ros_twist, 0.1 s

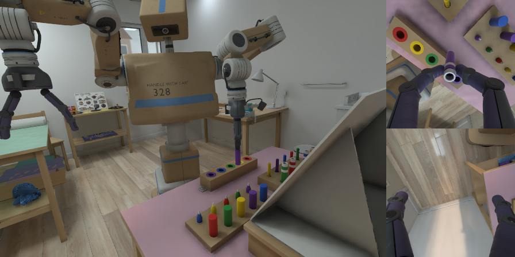R 398 -403 269, 0 0 -100, 0 100 0, 126, tips 0 -74 146, 0 74 147. L 402 132 149, 0 1 -100, 91 -41 -1, 13, tips 0 14 146, 0 -16 147. Base. Camera 940 -156 364, -94 25 -25, 27 96 -6

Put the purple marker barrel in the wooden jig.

right_twist: {linear: {x: 0.000, y: 0.000, z: 0.000}, angular: {x: 0.00, y: 0.00, z: 0.00}}
right_gripper: {position: 0.126}
right_thumb: {thumb_x: 0.000, thumb_y: 0.000, thumb_z: 0.000}
right_index: {index_x: 0.000, index_y: 0.000, index_z: 0.000}
left_twist: {linear: {x: -0.058, y: -0.204, z: -0.052}, angular: {x: 0.00, y: 0.00, z: 0.00}}
left_gripper: {position: 0.000}
left_thumb: {thumb_x: 0.000, thumb_y: 0.000, thumb_z: 0.000}
left_index: {index_x: 0.000, index_y: 0.000, index_z: 0.000}
cmd_vel: {linear: {x: 0.000, y: 0.000}, angular: {z: 0.00}}
